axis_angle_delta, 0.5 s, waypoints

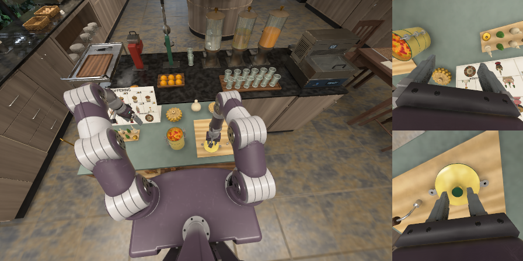R 412 -162 65, 0 -1 -100, 21 98 -1, 41. L 524 341 255, 0 -18 -98, 46 87 -16, 94. Base. Camera 11 -5 942, 51 -5 -86, -10 -100 0

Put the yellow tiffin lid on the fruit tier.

right position: 0.0 -0.1 -2.6; rotation: 0.71 -0.70 0.00 0.3; gripper: 3.8
left position: 0.0 0.0 0.0
base: 0.0 0.0 0.0
